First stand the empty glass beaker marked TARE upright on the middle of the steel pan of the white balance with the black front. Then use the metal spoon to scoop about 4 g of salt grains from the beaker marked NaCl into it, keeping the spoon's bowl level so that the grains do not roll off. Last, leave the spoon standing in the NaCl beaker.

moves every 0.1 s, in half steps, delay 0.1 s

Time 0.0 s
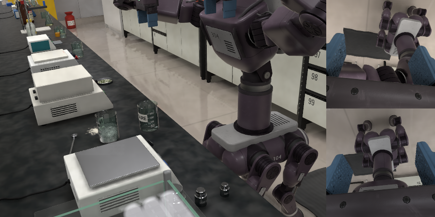C525 R481565597500600500458500591094e451546674 L542549520501600499458501591094e601543474

hold
L486514501500502503500
L466534502499506504500
L448554505499510507500
L434568506498512511500
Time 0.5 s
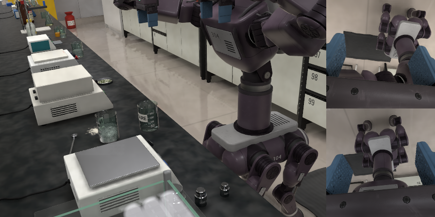C525 R481565597500600500458500591094e451546674 L535555521497600499462500592094e598546473

L425574506497512513500
L425576506497514513500
L424576508498514511500
L425576506498514511500
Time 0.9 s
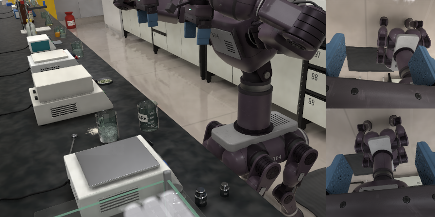C525 R481565597500600500458500591094e452546674 L521570522490599497470499595094e590551471

L422576506497514513500
L424576508497512513500
L424576508497512513500e453544502
L425576506497514513500
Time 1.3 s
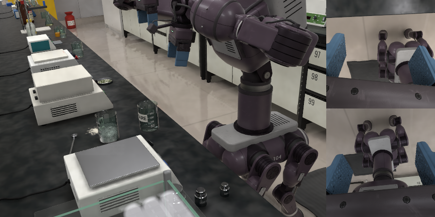C525 R481565597500600500458500591094e452546674 L503589523480598497481500598094e575564470

L425576506497514513500
L425578506498512511500
L434578503499510510500
L446572501499506507500
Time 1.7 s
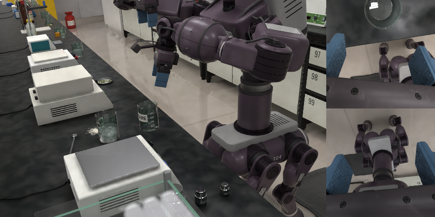C525 R481565597500600500458500591094e452546674 L489603524473596497490500600094e568572472

L463558499
L474542499
L486526498
hold
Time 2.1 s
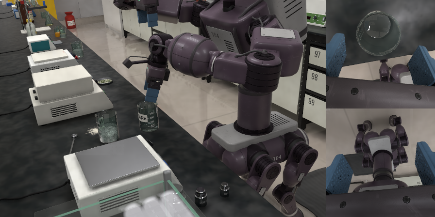C525 R481565597500600500458500591094e452546674 L481615524471596497492500600094e563581473

hold
hold
hold
L496522499
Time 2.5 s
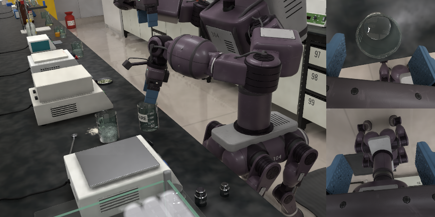C525 R481565597500600500458500591094e452546674 L481615524471596497492500600094e563581473

L491544498
L490556496
L491556495e500520500
L494546498
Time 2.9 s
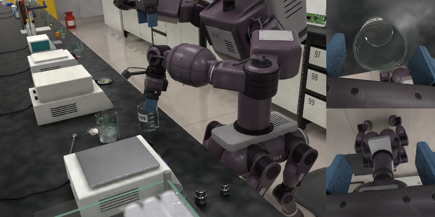C525 R481565597500600500458500591094e451547674 L480626523471596498492500600094e562586474

L494534498
L496518499
L500506500
hold
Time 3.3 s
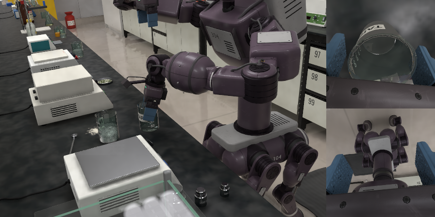C525 R481564597500600499458500591094e451546674 L479631523471596497492500600094e562588474

L500500500500500500496
hold
L500500500500500500496
hold
L500500500500500500496
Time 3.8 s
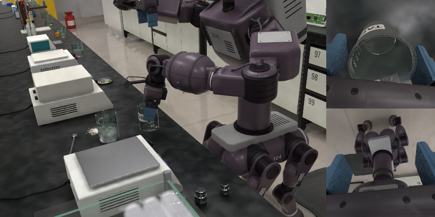C525 R481565597500600500458500591094e451547674 L479631523471596497492500600090e562588474

hold
L500500500500500500496
hold
L500500500500500500496
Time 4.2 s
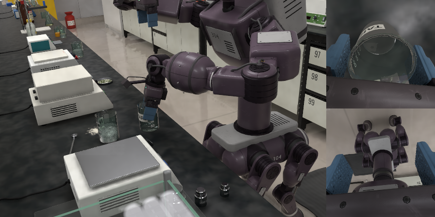C525 R481565597500600500458500591094e451547674 L479631523471596497492500600082e562588474

hold
L500500500500500500496
hold
L500500500500500500496
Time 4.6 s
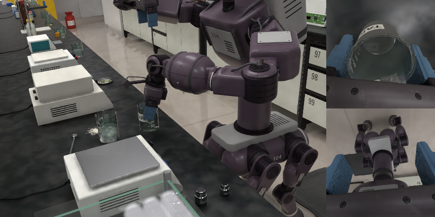C525 R481565597500600500458500591094e451547674 L479631523471596497492500600074e562588474

hold
L500500500500500500496
hold
L500500500500500500505
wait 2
L500470500
L500436500
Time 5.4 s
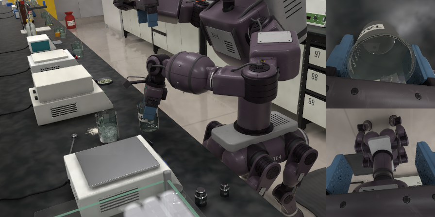C525 R481565597500600500458500591094e451547674 L479629523471596497492500600073e562587474

L500410500
L502398501
L499394492500498500500
L496400478500496500500
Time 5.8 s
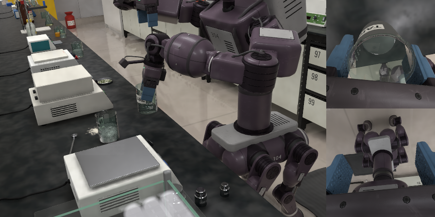C525 R481565597500600500458500591094e451546674 L479610523471596497492500600073e561580474

L490420448500490500500e508456497
L482444420500484500500e518464495
L478470404500478500500
L476490397500478500500
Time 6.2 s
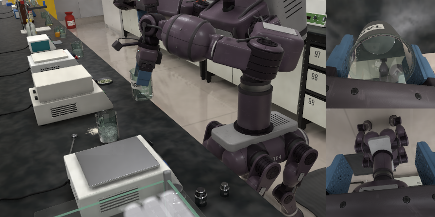C525 R481565597500600499458500591094e452546674 L475595507471596494480500598073e563570473

L476502394500478500500
L478502392499476502500
L478500392499476502500
L476500394499476502500
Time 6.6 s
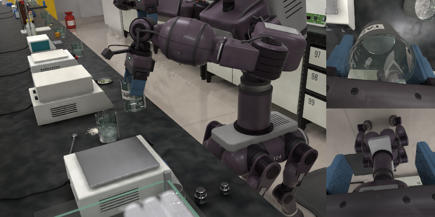C525 R481565597500600500458500591094e451547674 L471595487473596490465500594073e565571472

L475500395499476502500
L475502395500478500500
L476500394500478500500e474494509
L478500395499476502500e468492512
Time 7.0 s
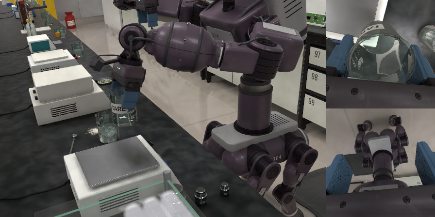C525 R481565597500600500458500591094e452546674 L466595463475596486450499587073e562571473

L476500397497476500500e459494517
L478506401497478500500e450496520
L482522423497484500500
L487536448499488502500
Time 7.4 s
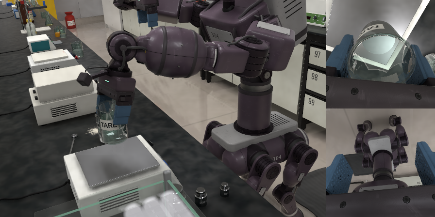C525 R481565597500600500458500591094e451547674 L462597440478596481435500576073e551570477

L493540475
L497536492
L499522502498500499500
L499506502
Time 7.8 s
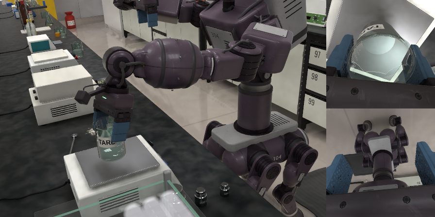C525 R481565597500600500458500591094e451547674 L461604436478596480433500575073e550573478

hold
hold
hold
L500504497
L501506496
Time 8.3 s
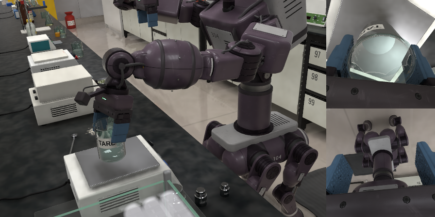C525 R481565597500600500458500591094e451547674 L461604436478596480433500575073e549573478

L501508496
L501508496
L501508498
L500508500
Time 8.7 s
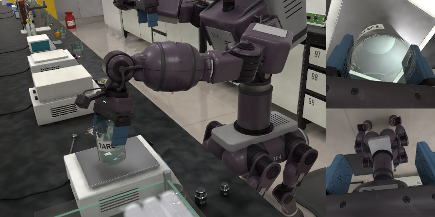C525 R481565597500600500458500591094e451547674 L461606436478596480433500575073e549574478

L500508500
L500500500
hold
hold
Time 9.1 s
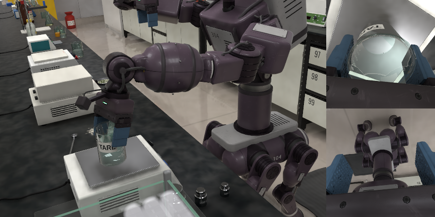C525 R481565597500600499458500591094e451547674 L461606436478596480433501575073e549574478

hold
hold
hold
L500500500500500500521
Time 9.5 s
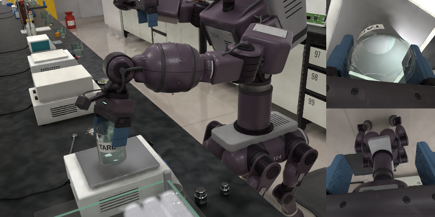C525 R481565597500600500458500591094e451547674 L461606436478596480433500575073e549574478

hold
hold
hold
hold
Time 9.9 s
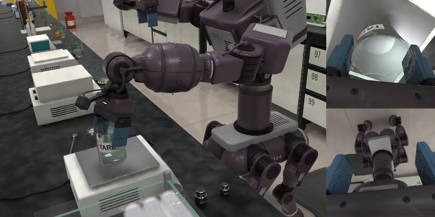C525 R481565597500600500458500591094e451547674 L461606436478596480433501575077e549574478

hold
hold
hold
R489500525499500502500e508482539 L503470503
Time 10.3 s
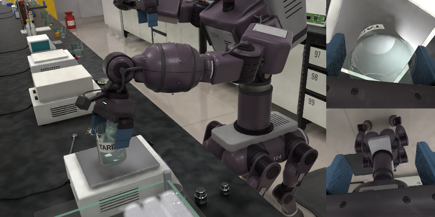C525 R481565597500600500458500591094e451547674 L461606436478596480433500575094e549574478

R475500553499500504500e519462581 L508438507
R467496580496500507500e528466605 L508410518502496501500
R463498590496500507500e530490611 L505412528504490498500
R456502592496500507500e533506611 L493446539510480495500
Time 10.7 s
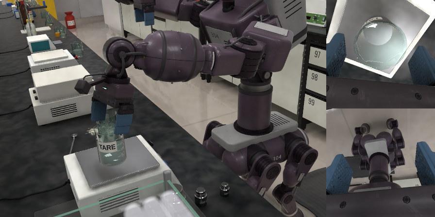C525 R476564607496600498458500591094e455541689 L462594437478595480432500574094e550569478

R453502592496500507500e539508607 L481482552514472493500
R456500592498500509500 L477500560517468493500
R459498592498500509500 L475498558517468493460
R461498593498500509500 L477498560515468495460
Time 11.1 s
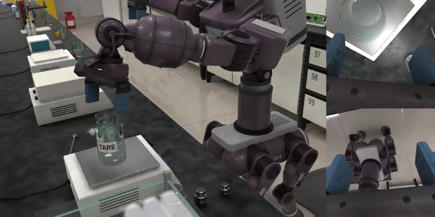C525 R467565627491599495458500591094e463543713 L459588448485598486419496559094e545566481

R459500592496500507500 L477498560515466495460
R461500583496500507500 L477500557517466493500
R468500570499500507500 L475500558517468493460
R475498553500500506500 L475500558517468493463
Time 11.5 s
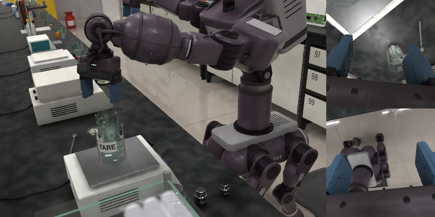C525 R457565649484598492458500591094e481544735 L453587462493600496406494533060e535566487

R484498534 L475500558515468492500
R491500516499502502500 L475500558514468493500
L475500558515468495500
R500500500 L478498552515470495500
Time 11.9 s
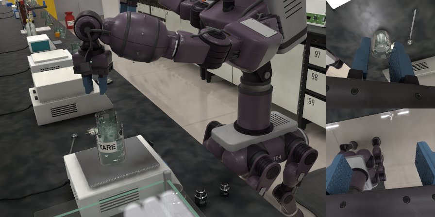C525 R454564655482598492458500591094e485543739 L448587473497600504401496512030e530566492

L482498545512474495500e480494520
L485500535508482497500
L490500523507488498500
L495502512
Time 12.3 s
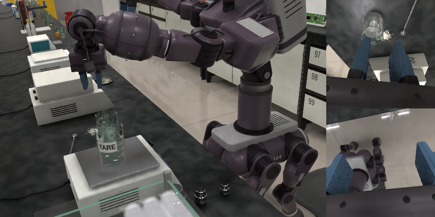C525 R454564655482598492459500591094e485543739 L444587483498599513400499492030e525566496

hold
L500500500500500500500
hold
R500502500 L500502500
